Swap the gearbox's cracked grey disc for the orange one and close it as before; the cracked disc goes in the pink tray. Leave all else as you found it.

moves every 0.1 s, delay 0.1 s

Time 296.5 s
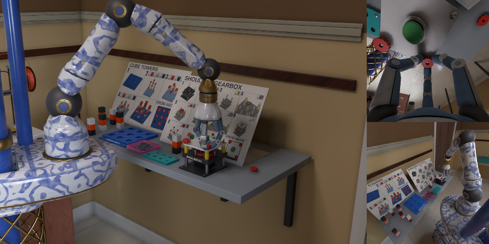C516 R521615589500600500553500415020t500481646i515509646m484508646e453508592

R499499500500554499500
R500499500500555499500
R500499500500555500500
R500499500500555500500
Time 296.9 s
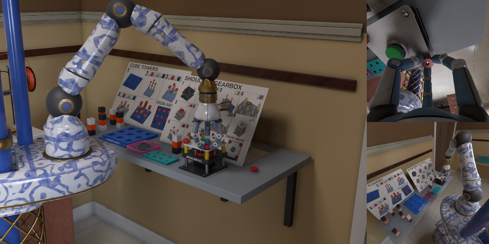C516 R521615589500600500475500403020t500481646i515509646m483508646e453509597

R500499500500555500500
R500499500500554500500
R500499500500554500500
R500499500500555500500
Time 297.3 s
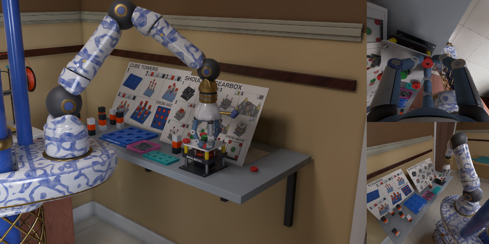C516 R521615589500600500412500452020t500481646i515509646m483508646e453510603

R500499500500553500500t500507497i488494494m511492494
R500499500500537500500t500502499i496498498m504497498
R500499500500516500500t500499500i501500500m499500500
R500499500500485500500t500499500i501501500m499501500
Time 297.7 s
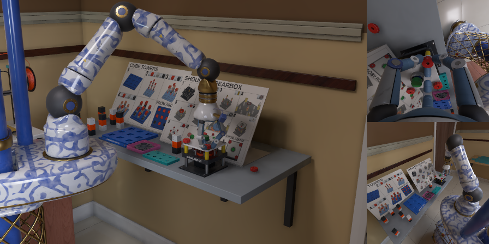C516 R521615589500600500400500504022t500480646i516510646m483509646e453512607

R500500500499459500500t500498500i501501500m498501500
R500500500499446500500t500498500i502501500m498501500
R500500500500444500500t500495500i505502500m496503500
R500499500500444500500t500495500i505502500
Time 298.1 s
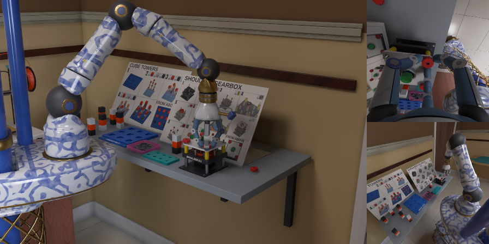C516 R521615589500600500421500439028t500478646i518511646m480510646e453510602

R500499500500444500500m497503500
R500500500500445500500t500498500i503501500
R500500500500445500500
R500500500500444500500
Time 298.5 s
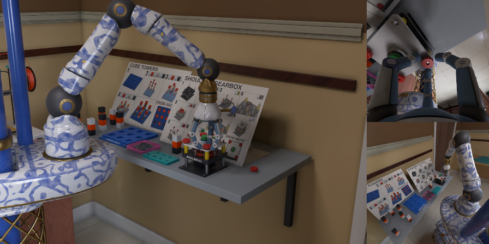C516 R521615589500600500491500400036t500474646i523513646m477513646e453508596

R500500500500444500500
R500499499500444500500
R500499499500445500500
R500500500500445501500
